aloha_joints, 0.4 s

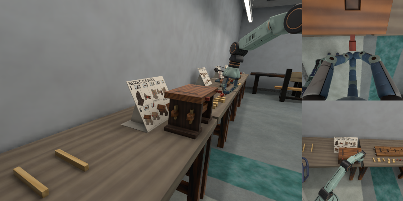R joints 45 46 61 12 63 70, 480 -454 212, 14 0 -99, -50 -87 -7, 2, tips 0 -8 146, 9 5 145, -7 4 146. Torso joints 286. Base. Camera 328 655 399, 51 -82 -25, -85 -53 4
[0.790, 0.807, 1.060, 0.211, 1.091, 1.225, 0.01, 0.000, -0.008, 0.146, 0.009, 0.005, 0.145, -0.007, 0.004, 0.146, 0.286, 0.000, 0.000, 0.000]

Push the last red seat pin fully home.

[0.773, 0.849, 0.974, 0.204, 1.132, 1.253, 0.01, 0.000, -0.009, 0.147, 0.008, 0.005, 0.147, -0.008, 0.004, 0.147, 0.286, 0.000, 0.000, 0.000]
